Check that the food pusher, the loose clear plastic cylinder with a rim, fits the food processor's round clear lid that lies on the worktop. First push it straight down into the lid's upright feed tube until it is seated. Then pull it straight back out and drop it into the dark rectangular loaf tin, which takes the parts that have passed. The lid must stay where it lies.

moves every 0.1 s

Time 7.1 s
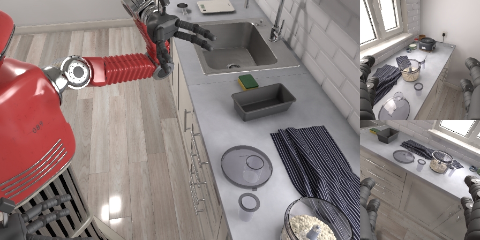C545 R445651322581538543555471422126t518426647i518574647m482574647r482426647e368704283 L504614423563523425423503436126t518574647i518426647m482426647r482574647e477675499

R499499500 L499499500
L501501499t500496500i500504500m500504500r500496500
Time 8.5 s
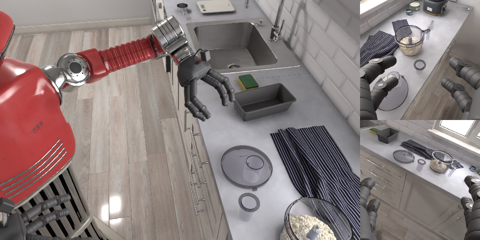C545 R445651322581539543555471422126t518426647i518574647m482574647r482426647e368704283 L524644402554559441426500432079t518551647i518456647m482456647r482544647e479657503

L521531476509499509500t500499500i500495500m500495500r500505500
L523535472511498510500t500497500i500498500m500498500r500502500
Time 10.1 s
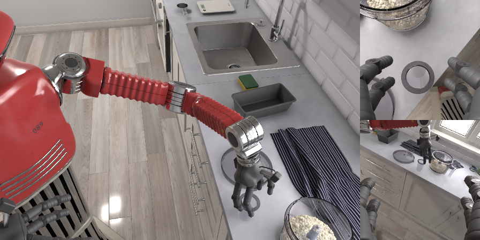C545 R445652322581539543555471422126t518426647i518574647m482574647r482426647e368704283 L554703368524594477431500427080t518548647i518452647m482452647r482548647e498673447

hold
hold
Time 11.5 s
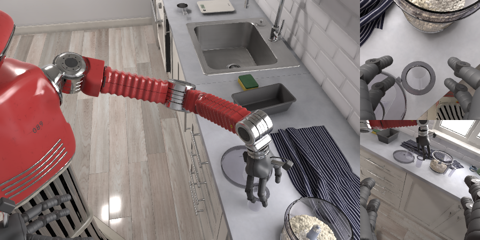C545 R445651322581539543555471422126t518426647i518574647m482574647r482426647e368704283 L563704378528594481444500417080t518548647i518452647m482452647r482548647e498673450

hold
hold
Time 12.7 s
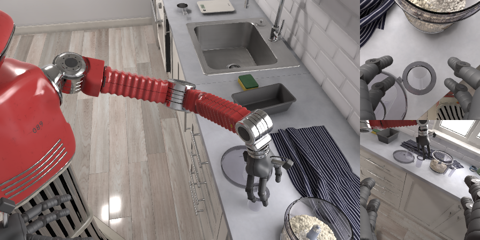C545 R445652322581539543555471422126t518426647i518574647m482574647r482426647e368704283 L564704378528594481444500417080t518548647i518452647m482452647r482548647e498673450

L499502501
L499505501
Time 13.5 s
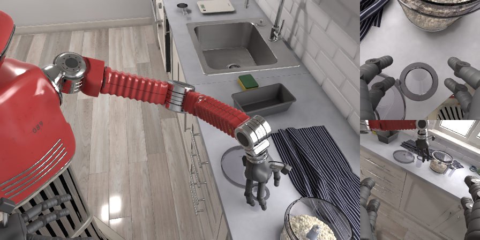C545 R445651322581539543555471422126t518426647i518574647m482574647r482426647e368704283 L564709378528594481444500417080t518548647i518452647m482452647r482548647e497675450

hold
hold
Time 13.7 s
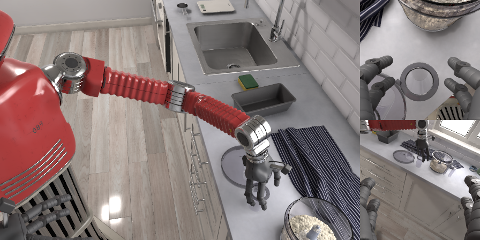C545 R445651322581539543555471422126t518426647i518574647m482574647r482426647e368704283 L564709378528594481444500417080t518548647i518452647m482452647r482548647e497675450

hold
L499500500
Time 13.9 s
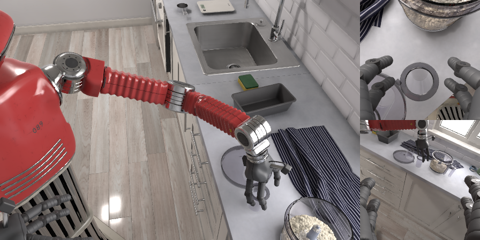C545 R445651322581539543555471422126t518426647i518574647m482574647r482426647e368704283 L564709378528594481444500417080t518548647i518452647m482452647r482548647e497675450

L499501500t500496500i500504500m500504500r500496500
Lt500492500i500507500m500507500r500493500
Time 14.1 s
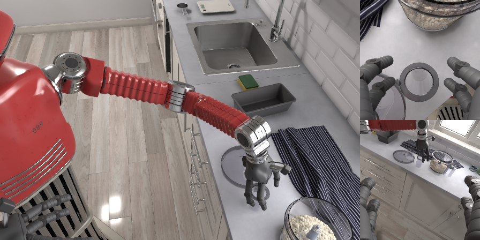C545 R445652322581539543555471422126t518426647i518574647m482574647r482426647e368704283 L564710378528594481444500417076t518546647i518454647m482454647r482546647e497675450

Lt500490500i500510500m500510500r500490500
Lt500500499i500502500m500502500r500498500
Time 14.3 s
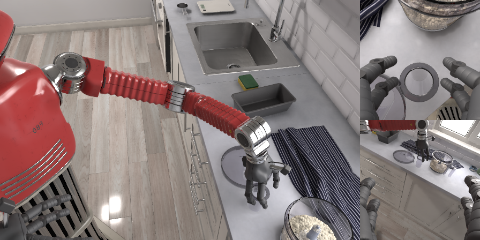C545 R445651322581539543555471422126t518426647i518574647m482574647r482426647e368704283 L564710378528594481444500417064t518540647i518460647m482460647r482540647e497675450

Lt500498499i500504499m500504499r500496499
Lt500498500i500502500m500502500r500498500
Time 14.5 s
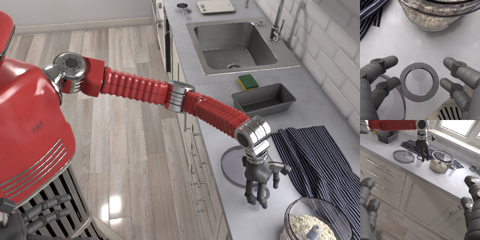C545 R445651322581539543555471422126t518426647i518574647m482574647r482426647e368704283 L564710378528594481444500417066t518541646i518460647m482460647r482540647e497675450

Lt500495500i500504500m500504500r500496500
Lt500498500i500503500m500504500r500497500
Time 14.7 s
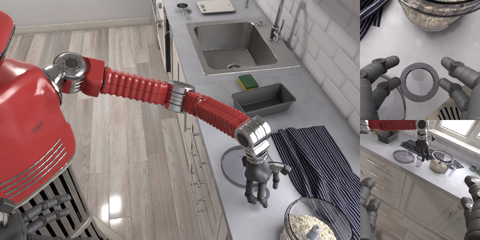C545 R445651322581539543555471422126t518426647i518574647m482574647r482426647e368704283 L564710378528594481444500417059t518538646i518462647m482462647r482538647e497675450

Lt500499500i500504500m500504500r500496500
Lt500498500i500504500m500505500r500495500
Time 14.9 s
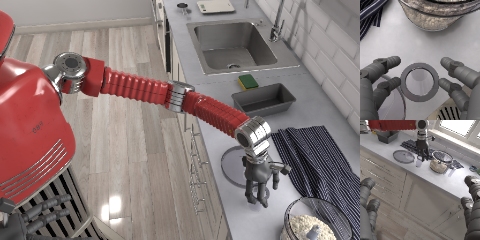C545 R445651322581539543555471422126t518426647i518574647m482574647r482426647e368704283 L564710378528594481444500417057t518537646i518464647m482462647r482538647e497675450

hold
L500496500
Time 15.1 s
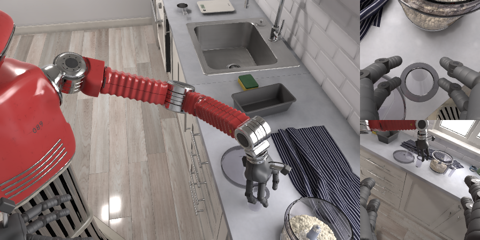C545 R445651322581539543555471422126t518426647i518574647m482574647r482426647e368704283 L564710378528594481444500417053t518536646i518466647m482462647r482537647e497675450

L500493500i500498500m500502500r500499500
L499486500r500498500
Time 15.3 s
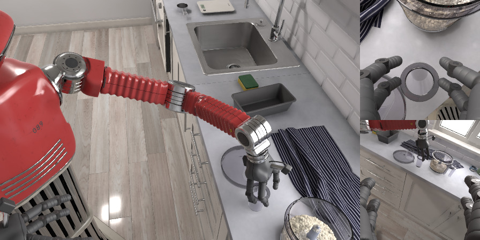C545 R445652322581539543555471422126t518426647i518574647m482574647r482426647e368704283 L564708378528594481444500417054t518536646i518466647m482462647r482538647e497674450

L499478501
L499466501m500503499r500497499
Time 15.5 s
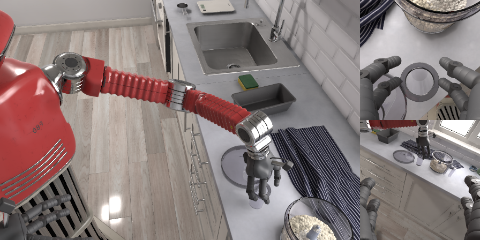C545 R445652322581539543555471422126t518426647i518574647m482574647r482426647e368704283 L564703378528594481444500417055t518536646i518464647m482462647r482538647e498673450

L499457502
L499452507
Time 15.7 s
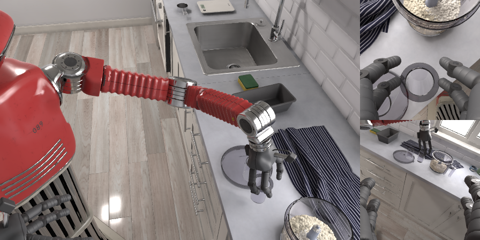C545 R445651322581538543555471422126t518426647i518574647m482574647r482426647e368704283 L564694378529594481444500417055t518536646i518464647m482462647r482538647e499669449

L499453514m500504499r500496499
L500461525500496501500e502486510
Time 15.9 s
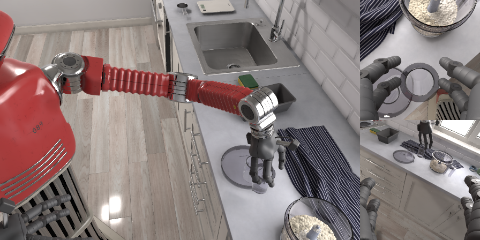C545 R445651322581538543555471422126t518426647i518574647m482574647r482426647e368704283 L564685382529594481445500417055t518536646i518464647m482463646r482537646e500664450

L500474534500493501500m500504500e500494517
L500487540500492500500
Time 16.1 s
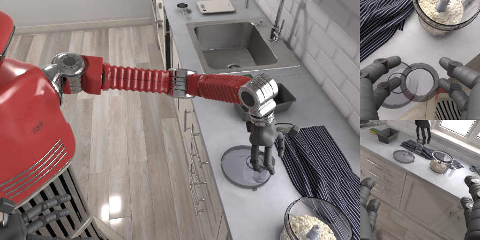C545 R445652322581538543555471422126t518426647i518574647m482574647r482426647e368704283 L564681389529594483450500414055t518536646i518464647m482463646r482537646e500663453

L500496541500493500500m500505500r500495500
L499501535500494500500
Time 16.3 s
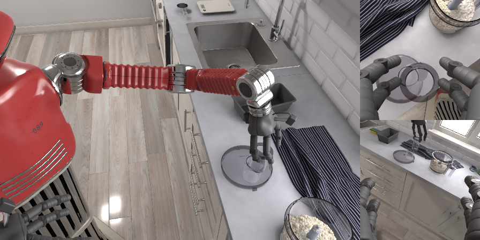C545 R445651322581539543555471422126t518426647i518574647m482574647r482426647e368704283 L564681398530594484454500411055t518535646i518464647m482463647r482537646e499663460

L499502526501495500500
L499501516
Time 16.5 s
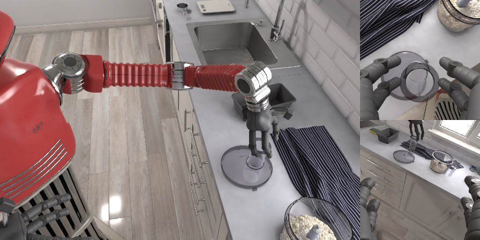C545 R445651322581539543555471422126t518426647i518574647m482574647r482426647e368704283 L564681402531594486457500410055t518535646i518464647m482463647r482537647e498664464

L499500509500499501500m500506500r500494500
hold
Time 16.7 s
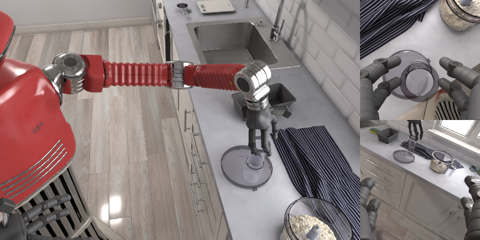C545 R445651322581539543555471422126t518426647i518574647m482574647r482426647e368704283 L564682404530594485457500410055t518535646i518464647m482463647r482537647e497664466

L500498502
Lm500506499
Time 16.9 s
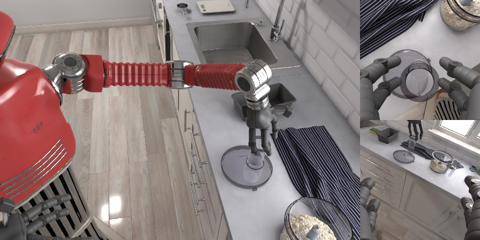C545 R445651322581539543555471422126t518426647i518574647m482574647r482426647e368704283 L564682404530594485457500410055t518535646i518464647m482463647r482537647e497664466

Lr500493499
hold
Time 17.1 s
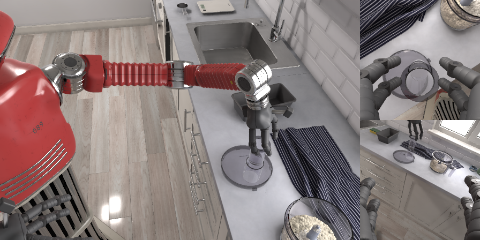C545 R445651322581539543555471422126t518426647i518574647m482574647r482426647e368704283 L564682404530594485457500410055t518535646i518464647m482463647r482537647e497664466

Lm500507499
hold
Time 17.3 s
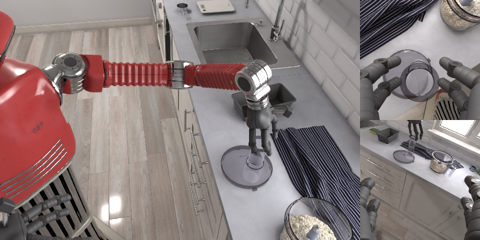C545 R445651322581539543555471422126t518426647i518574647m482574647r482426647e368704283 L564682404530594485457500410055t518535646i518464647m482463647r482537647e497664466

Lr500493499
hold
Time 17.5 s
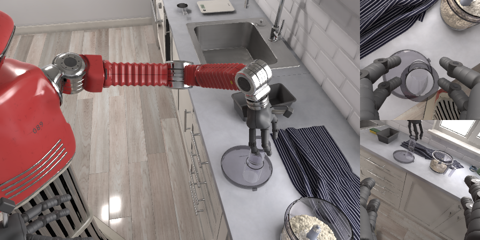C545 R445651322581539543555471422126t518426647i518574647m482574647r482426647e368704283 L564682404530594485457500410055t518535646i518464647m482463647r482537647e497664466

Lr500492499
L499500501
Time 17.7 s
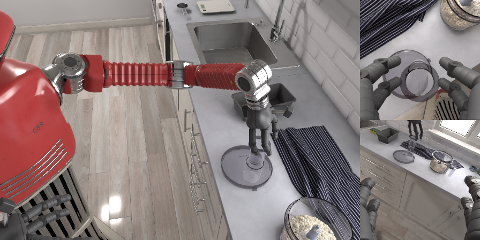C545 R445651322581539543555471422126t518426647i518574647m482574647r482426647e368704283 L564682404530594485457500410055t518535646i518464647m482463647r482537647e497664466

L499503501m500508499
L499507502
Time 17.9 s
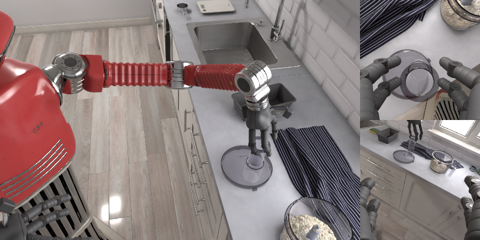C545 R445652322581539543555471422126t518426647i518574647m482574647r482426647e368704283 L564683404530594485457500410055t518535646i518464647m482463647r482537647e497664466

L499509501
L499512501r500492498
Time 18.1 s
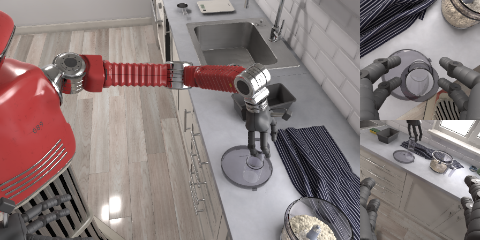C545 R445651322581539543555471422126t518426647i518574647m482574647r482426647e368704283 L564685404530594485457500410055t518535646i518464647m482463647r482537647e497665467

L500515500r500491498
L500520501
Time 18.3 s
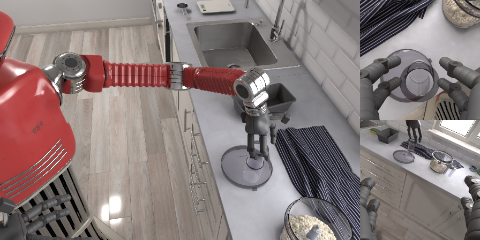C545 R445651322581539543555471422126t518426647i518574647m482574647r482426647e368704283 L564689404530594485457500410055t518535646i518464647m482463647r482536646e496666468

L499525501m500509498
L499527501
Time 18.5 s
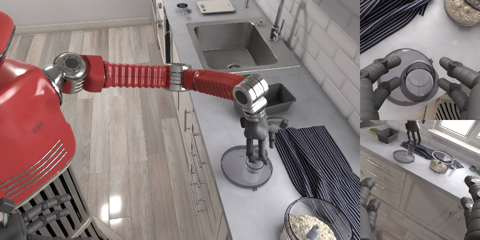C545 R445652322581539543555471422126t518426647i518574647m482574647r482426647e368704283 L564695404530594486457500410055t518535646i518464647m482463647r482537646e496668469

L500526500
L500521500r500491499
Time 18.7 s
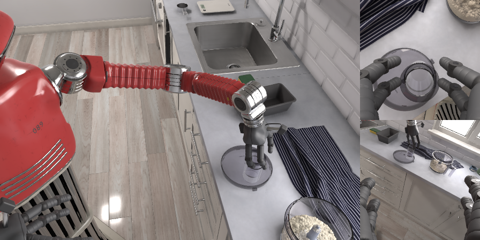C545 R445651322581539543555471422126t518426647i518574647m482574647r482426647e368704283 L564700404530594485457500410055t518535646i518464647m482463646r482537646e495671470

L499515501m500509499
L499510501
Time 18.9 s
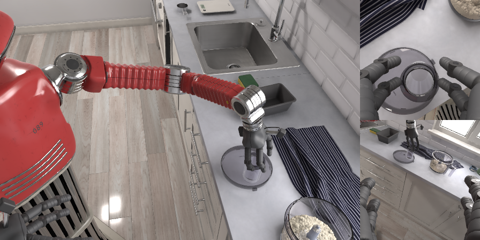C545 R445652322581539543555471422126t518426647i518574647m482574647r482426647e368704283 L564703404530594485457500410055t518535646i518464647m482463646r482537646e494672471

L500506501
L500504500m500510499
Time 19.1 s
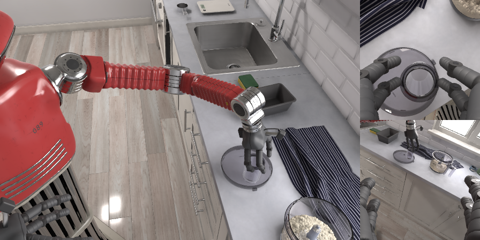C545 R445651322581539543555471422126t518426647i518574647m482574647r482426647e368704283 L564705404530594485457500410055t518535646i518464647m482463646r482537646e494672471

Lr500490499
hold
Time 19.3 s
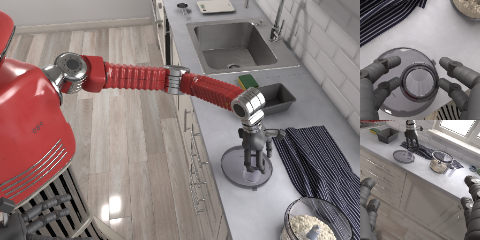C545 R445651322581539543555471422126t518426647i518574647m482574647r482426647e368704283 L564705404530594485457500410055t518535646i518464647m482463646r482537646e494673471

hold
L499494501
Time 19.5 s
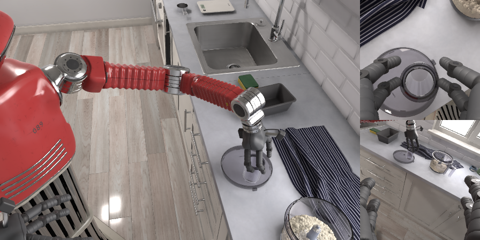C545 R445651322581539543555471422126t518426647i518574647m482574647r482426647e368704283 L564705404530594485457500410055t518535646i518464647m482463646r482536646e494673471

L499488501
L499477501
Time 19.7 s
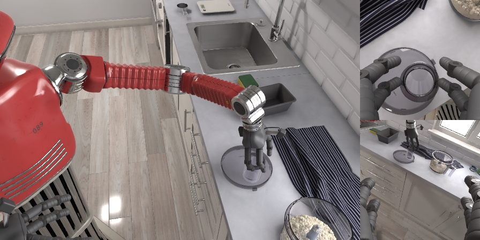C545 R445652322581539543555471422126t518426647i518574647m482574647r482426647e368704283 L564702404530594486457500410055t518535646i518464647m482463646r482537646e494672471

L499468500m500511499
L499461500e505490491
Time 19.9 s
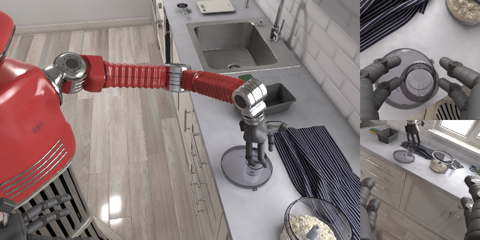C545 R445651322581539543555471422126t518426647i518574647m482574647r482426647e368704283 L564695404530594485457500410055t518535646i518464647m482464647r482537647e495670470

L499459501e506487490
L501458507500499500500r500489499
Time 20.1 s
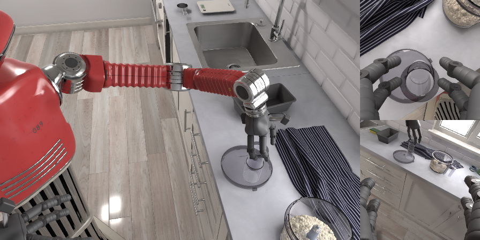C545 R445651322581539543555471422126t518426647i518574647m482574647r482426647e368704283 L564687405530594485457500410055t518535646i518464647m482464647r482537647e496667468

L504458517500497500500
L508471533500493500500
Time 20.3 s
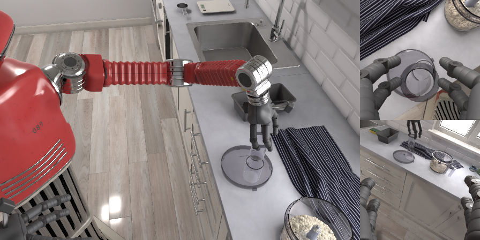C545 R445652322581538543555471422126t518426647i518574647m482574647r482426647e368704283 L566679409531594486460500409055t518535646i518464647m482464647r482537647e497663468

L511486546500489500500
L513496554500487500500
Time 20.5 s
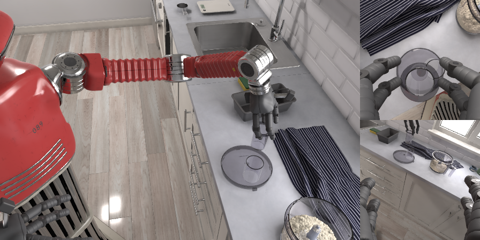C545 R445652322581538543555471422126t518426647i518574647m482574647r482426647e368704283 L568677419532594489468500405055t518535646i518464647m482464647r482537647e496661472

L515499556500486500500r500488499
L514500554500487499500
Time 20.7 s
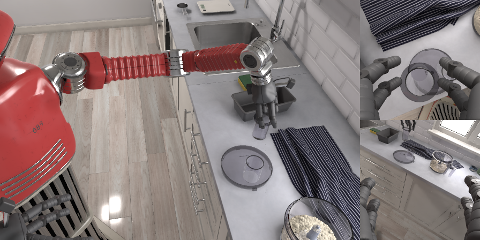C545 R445651322581539543555471422126t518426647i518574647m482574647r482426647e368704283 L572677431533594492477499403055t518535646i518464647m482464647r482537647e494660477

L514500554501487499500t500501500r500488498
L514500556501488500500
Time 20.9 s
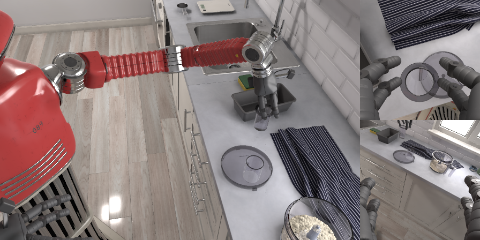C545 R445651322581538543555471422126t518426647i518574647m482574647r482426647e368704283 L575678442534594496486500401056t518536646i518464647m482463647r482536647e493659482

L514500556500488500500
L513500553500488500500
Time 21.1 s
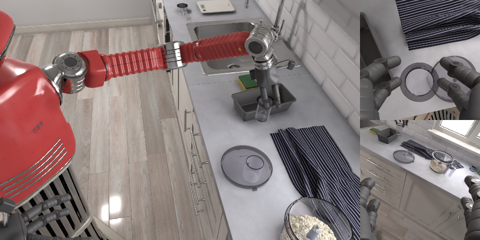C545 R445651322581538543555471422126t518426647i518574647m482574647r482426647e368704283 L578678454534594498494500400056t518536646i518464647m482463647r482536647e491657486

L514500554500487500500m500512498
L514500554500487499500
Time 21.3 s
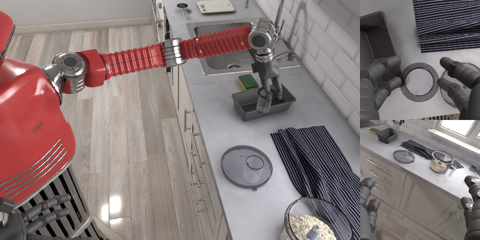C545 R445651322581538543555471422126t518426647i518574647m482574647r482426647e368704283 L581678465534594501504499400056t518536646i518464647m482463647r482536647e490656488

L514501554501488499500
L514500555501487499500
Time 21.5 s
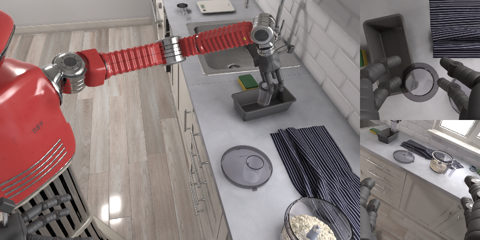C545 R445651322581538543555471422126t518426647i518574647m482574647r482426647e368704283 L584679476534594504512500401056t518536646i518464647m482463647r482536647e489655489

L514502553500487500500
L513510549500488500500r500488497
